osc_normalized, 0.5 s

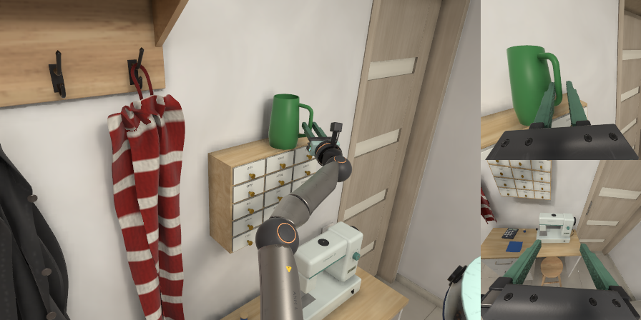R 394 -295 1316, 74 52 -43, 59 -81 4, 80. L 746 189 1541, 94 27 20, 28 -96 -1, 21. Camera -251 285 1846, 91 11 -40, 13 -99 2

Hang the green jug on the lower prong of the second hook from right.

[0.000, 0.000, 0.000, 0.000, 0.000, 0.000, -1.00, -0.008, -0.005, -0.002, -0.009, 0.009, -0.562, 0.47]
